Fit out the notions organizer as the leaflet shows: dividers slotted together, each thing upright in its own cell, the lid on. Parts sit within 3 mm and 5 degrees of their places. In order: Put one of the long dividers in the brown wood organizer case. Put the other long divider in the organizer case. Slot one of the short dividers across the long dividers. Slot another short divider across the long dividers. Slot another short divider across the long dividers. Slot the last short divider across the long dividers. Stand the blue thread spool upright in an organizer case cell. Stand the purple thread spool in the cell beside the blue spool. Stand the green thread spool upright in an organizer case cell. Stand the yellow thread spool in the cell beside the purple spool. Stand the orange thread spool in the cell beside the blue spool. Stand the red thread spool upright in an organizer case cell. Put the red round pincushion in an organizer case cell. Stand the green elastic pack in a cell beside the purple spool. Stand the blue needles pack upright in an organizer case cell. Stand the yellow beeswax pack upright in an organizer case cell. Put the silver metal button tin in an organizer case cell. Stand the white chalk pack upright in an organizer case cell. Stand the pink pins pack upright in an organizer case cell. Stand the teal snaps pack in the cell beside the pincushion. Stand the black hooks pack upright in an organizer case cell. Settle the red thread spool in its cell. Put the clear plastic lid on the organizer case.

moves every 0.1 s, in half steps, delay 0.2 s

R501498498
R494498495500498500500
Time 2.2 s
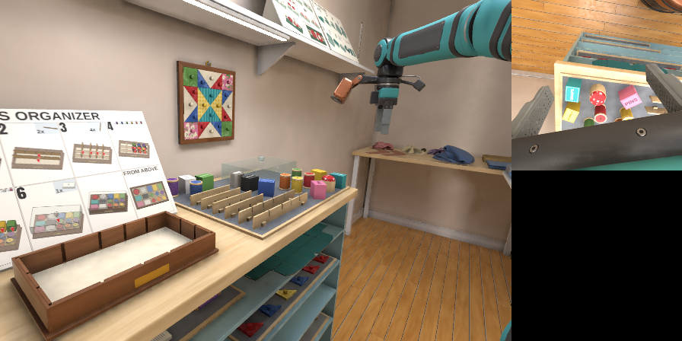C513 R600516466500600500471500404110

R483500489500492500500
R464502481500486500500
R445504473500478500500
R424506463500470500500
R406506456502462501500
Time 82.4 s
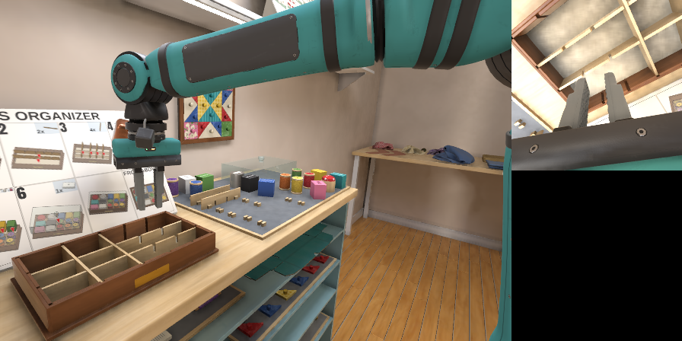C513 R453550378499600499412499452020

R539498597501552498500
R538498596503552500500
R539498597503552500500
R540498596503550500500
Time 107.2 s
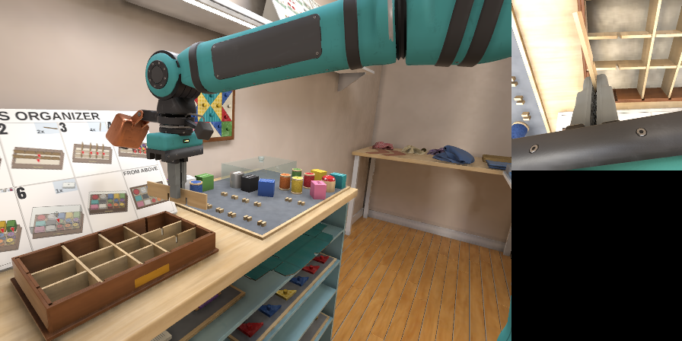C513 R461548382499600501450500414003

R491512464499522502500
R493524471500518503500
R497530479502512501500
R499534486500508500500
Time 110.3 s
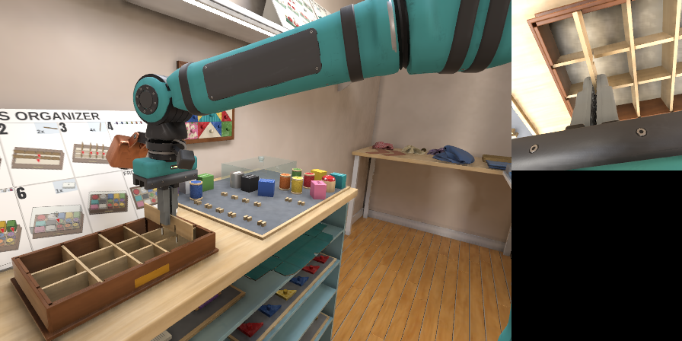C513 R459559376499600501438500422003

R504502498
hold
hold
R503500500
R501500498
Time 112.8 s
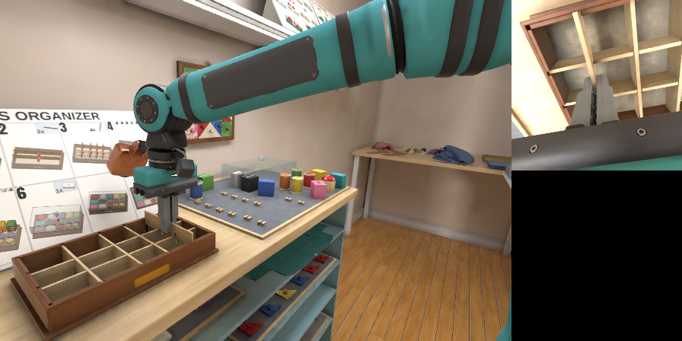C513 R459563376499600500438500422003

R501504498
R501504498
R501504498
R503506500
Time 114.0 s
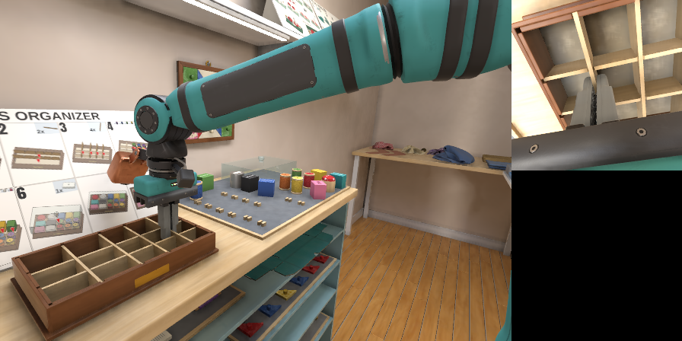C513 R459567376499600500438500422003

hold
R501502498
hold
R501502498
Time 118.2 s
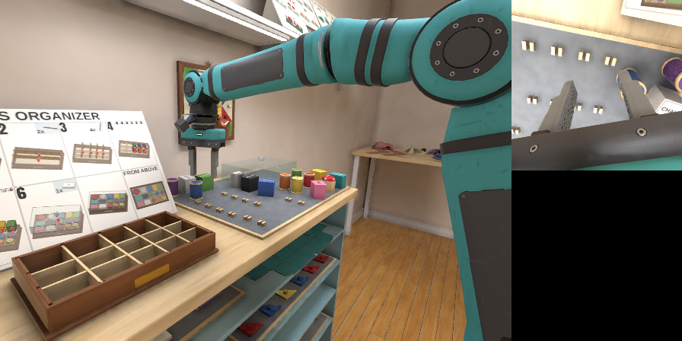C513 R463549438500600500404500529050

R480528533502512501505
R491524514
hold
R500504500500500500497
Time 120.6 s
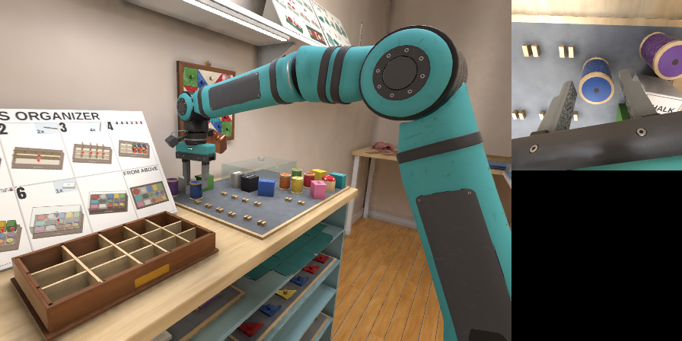C513 R457561448500600500408500540038

hold
R503496497500500500495
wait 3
R501484498
R501470498
R501446498
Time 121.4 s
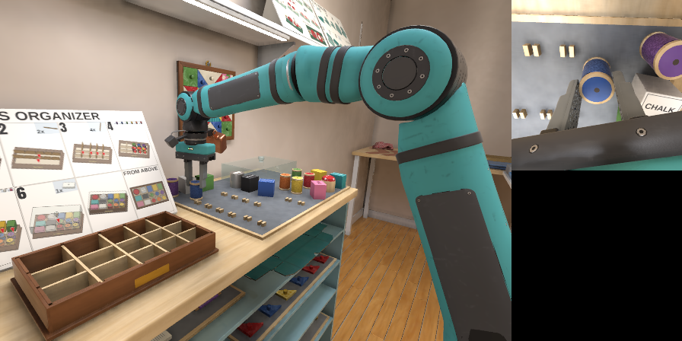C513 R457561448501600500408500540037

R502430491502502501500
R512422466500506500500
R524426439500512500500
R536444410500518500500
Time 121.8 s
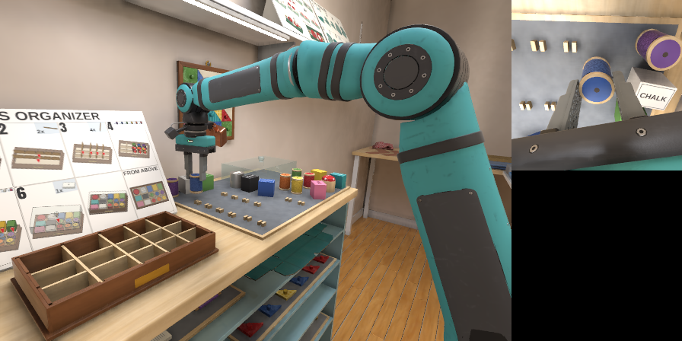C513 R458551446500600501409500541037

R542466392500522500500
R547482380499524502500
R546490375499524502500
R540492373499528502500
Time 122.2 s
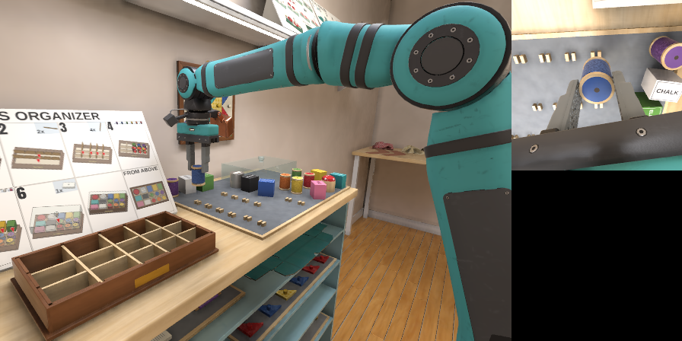C513 R463546433500600501413500549037

R530494372500534500500
R511496377500540500500
R495496387498546499500
R481496394498548499500
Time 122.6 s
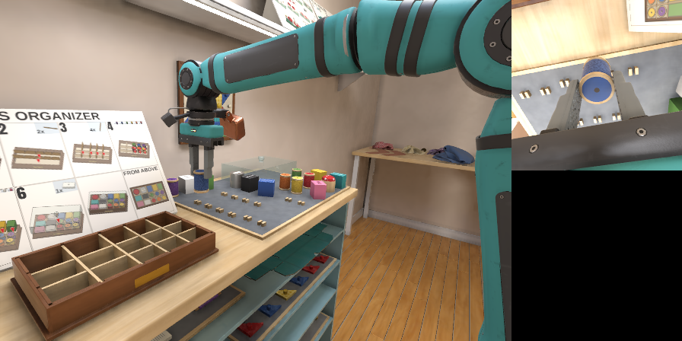C513 R468545414500600501422499563037

R475496399498550499500
R473496400500550500500
R473498400499550502500
R473496400499550502500
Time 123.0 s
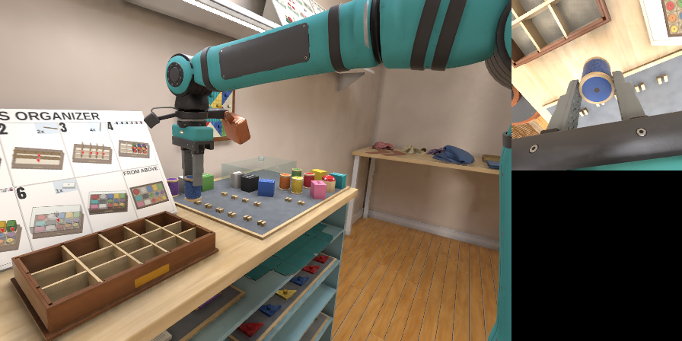C513 R464545399501600501441500581037

R473496400499550502500
R473498400499552502500
R475500402499550502500
R476504410499546502500
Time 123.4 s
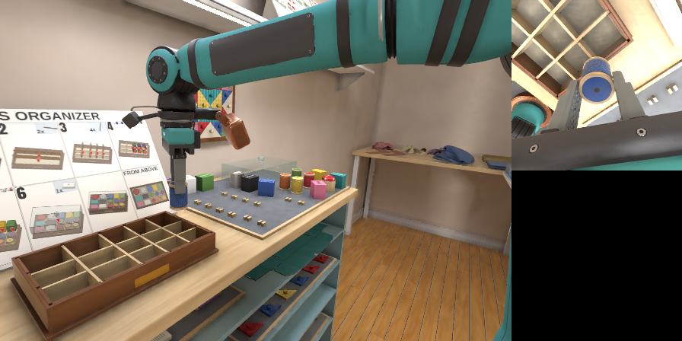C513 R459545382500600501468499595037

R478510422497538500500
R485522446498526499500
R491530470498516499500
R497526485
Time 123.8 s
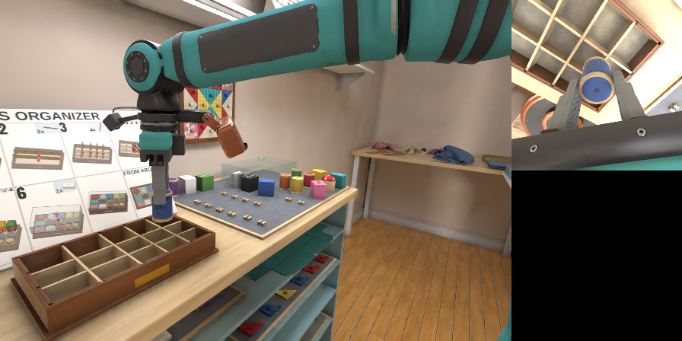C513 R456547372500600501486499599037

hold
R501504498
hold
hold
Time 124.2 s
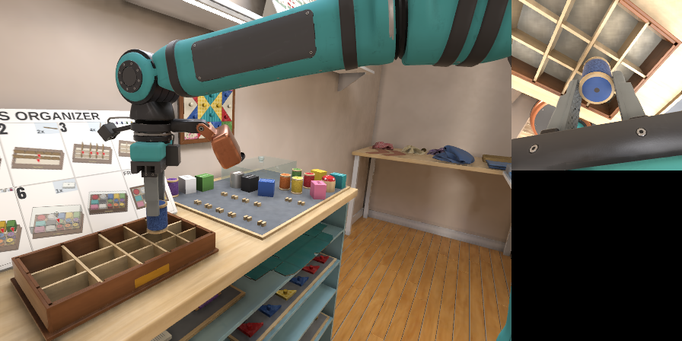C513 R455550370500600500489500599037

hold
hold
R502498501
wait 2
R503500500
R503504500
R503508500
R503512500
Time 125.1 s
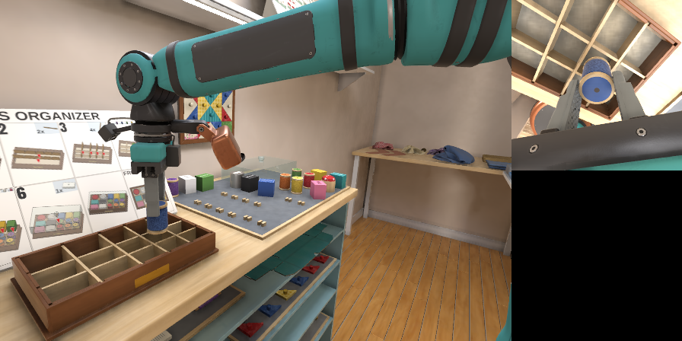C513 R455551371500600500489500599037

R503514500
R503516500
R503514500
R503514500
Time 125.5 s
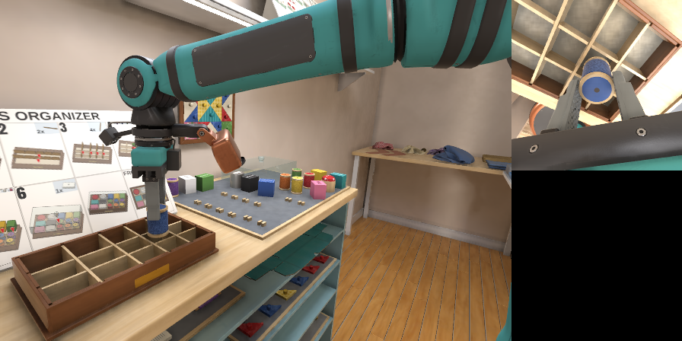C513 R455553371500600500489500599037

R501512498
R501512498
R501514498
R501514498
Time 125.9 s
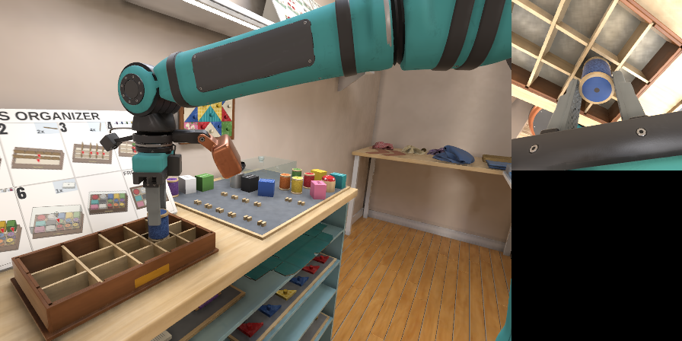C513 R455555371500600500489500599037

R503516500
R503516500
R503514500
R501512498
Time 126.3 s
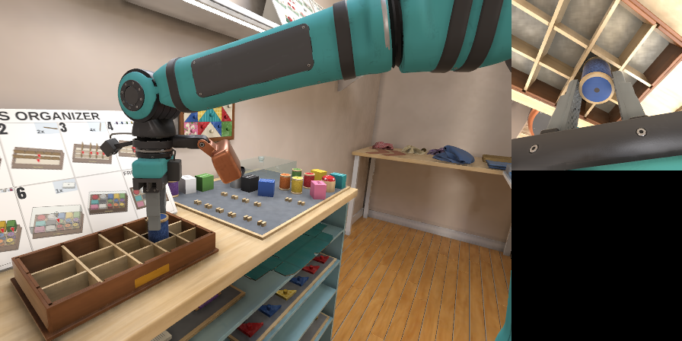C513 R456558371500600500489500599037

R501510498
R501510498
R503508500
R502506501
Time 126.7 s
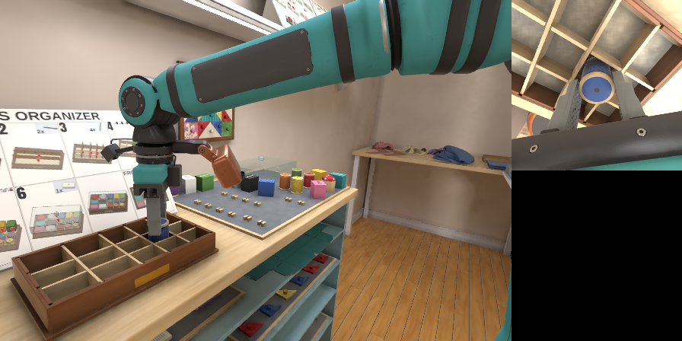C513 R456560371500600500489500599037

R503504500
R501504498
R501502498
hold
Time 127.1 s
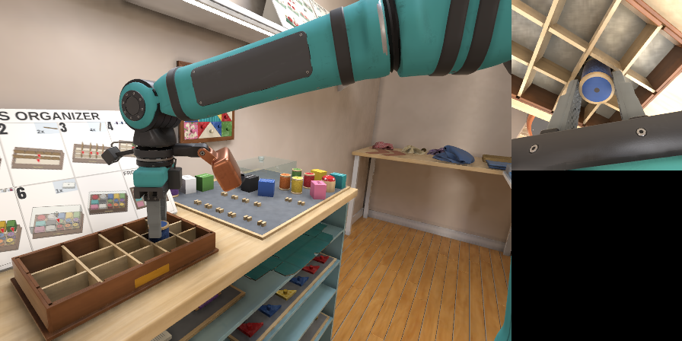C513 R456561371500600500489500599037

hold
R501500498500500500515
R501500498500500500506
hold
hold
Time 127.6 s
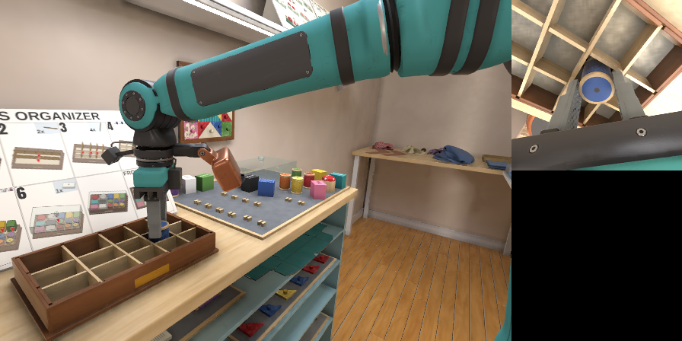C513 R455562371500600500489500599043

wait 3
R503484500500500503500
R503470500
R503450505499500504500
R504436517498498506504
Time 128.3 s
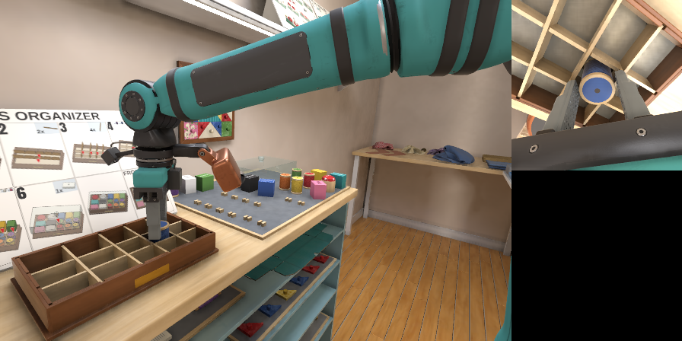C513 R456560371500600500489500599043

R509438549498498509500
R515450580498496509500
R519466606500496510500
R520478620500496510500
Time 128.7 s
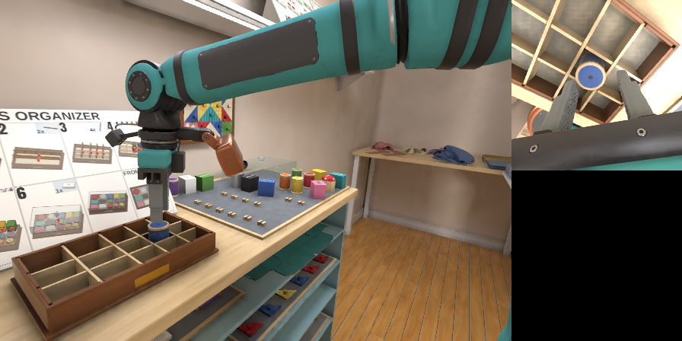C513 R457551378496600499487500599047

R522484624498496512500
R525488627498496512503
R525490627498494512500
R524492628500494510497
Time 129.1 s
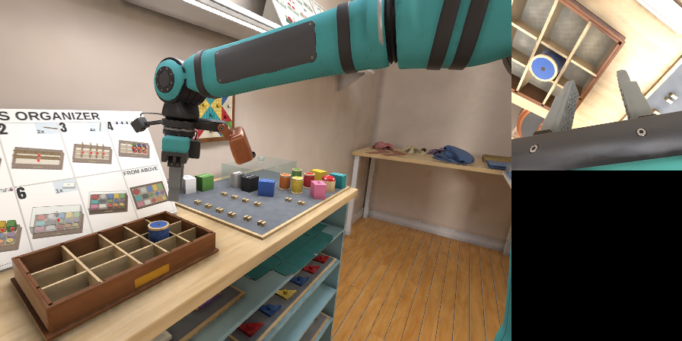C513 R460549396490599497485501599050

R524490628501494511500
R521488629501496511500
R518488629501496511500
R511490628500496510500
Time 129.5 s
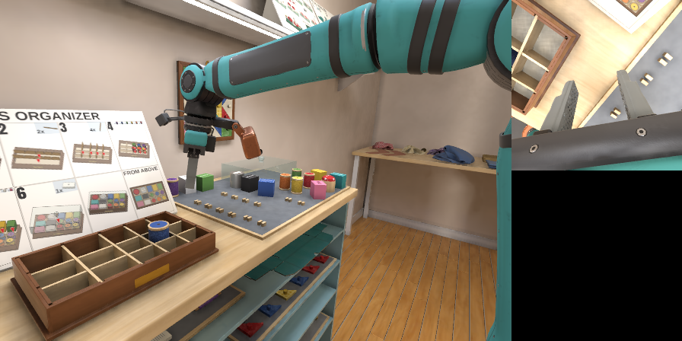C513 R463548413485599497482501598047

R487494622500496510500
R460500615500498510500
R430502598500500510500
R407506584498500512500
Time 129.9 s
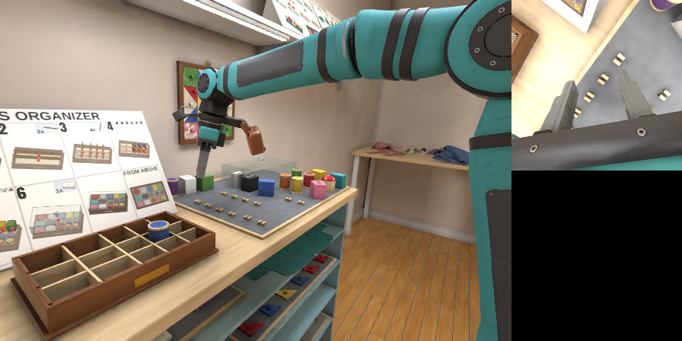C513 R461547434479598495480500598047

R396506572498500512500
R393508567498500512500
R402510559500500510500
R415516549500500510500
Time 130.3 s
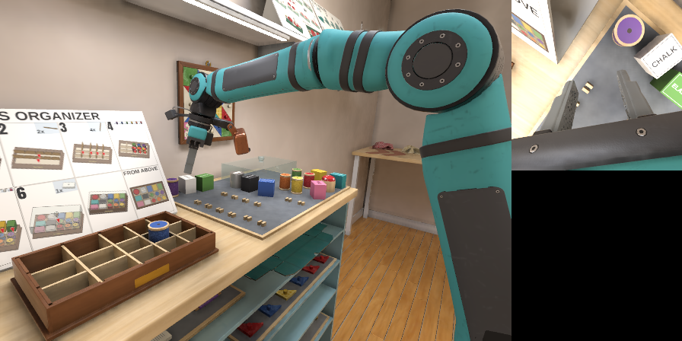C513 R448548445475597494480501598047

R441522534
R463528519499500507500
R484522507
hold
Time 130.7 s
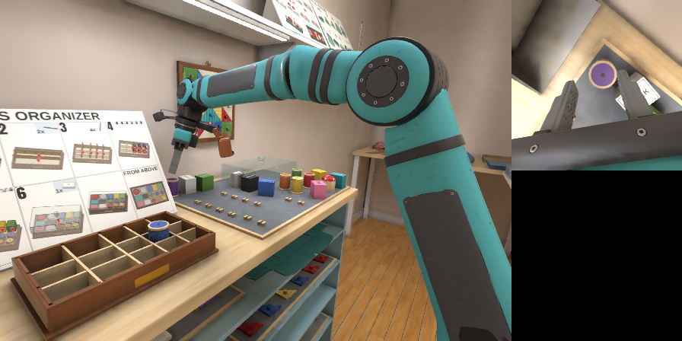C513 R437552452471596494480500598047

hold
hold
R501498498
hold
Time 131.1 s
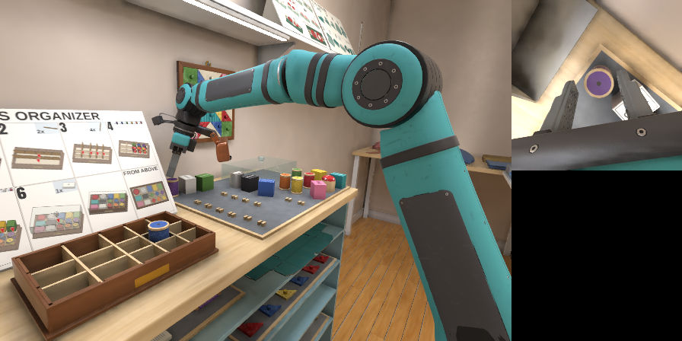C513 R437554452470595494480500598047

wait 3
R501496496
hold
hold
R501504498
R501512498
R501524498
R501530498
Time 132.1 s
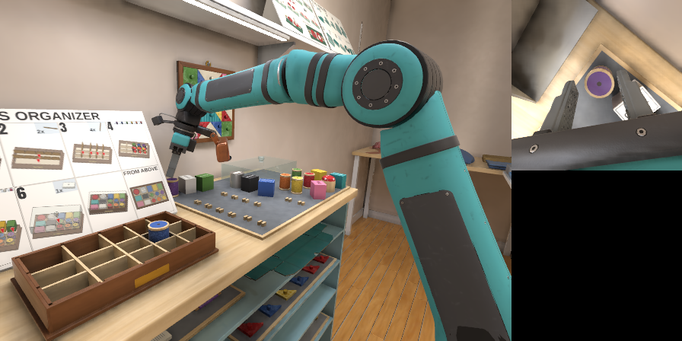C513 R437554452470595494480500598047

R501530498
R501526498
hold
hold
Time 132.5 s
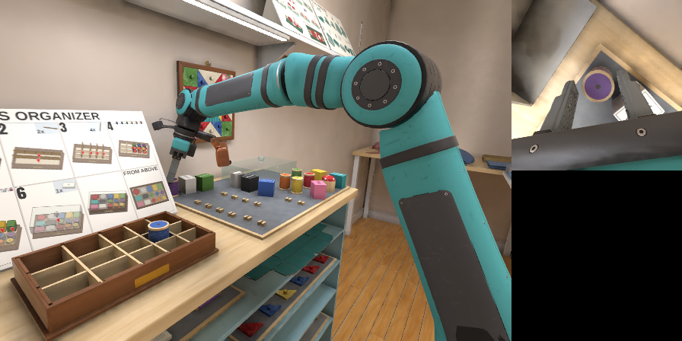C513 R437559452470595494480500598047

hold
R503498497
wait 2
R500498497500500500485
hold
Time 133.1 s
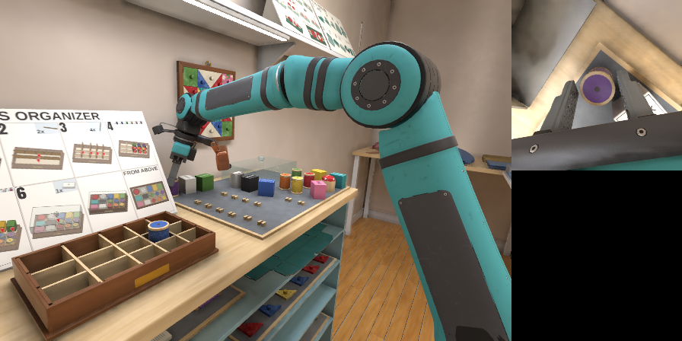C513 R437561452470595494480500598047

hold
hold
hold
hold
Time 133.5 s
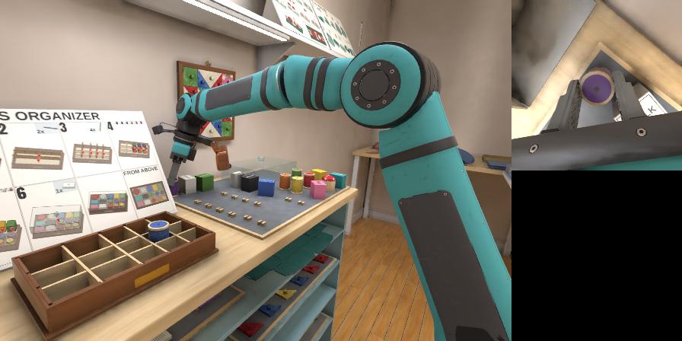C513 R437561452470595493480500598037

R501484498
R503470497
R510450490
R525438482
R551440467
R576448452
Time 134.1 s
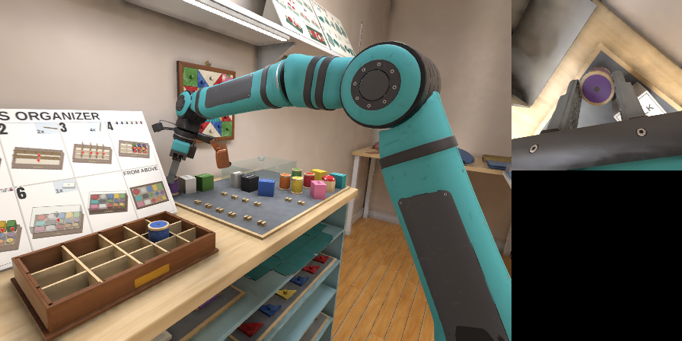C513 R437555451470595494480500598037

R595458438497500500500
R606464432
R607470427
R603472422498498499500
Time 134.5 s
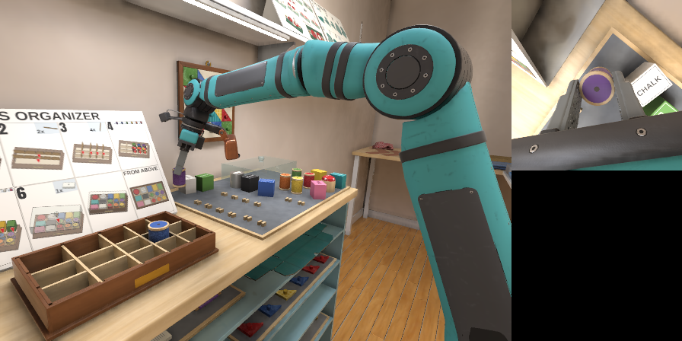C513 R447549445470595493480501598037

R586476408498496499500
R565482393498494499500
R537488380500492497500
R515492372501490498500
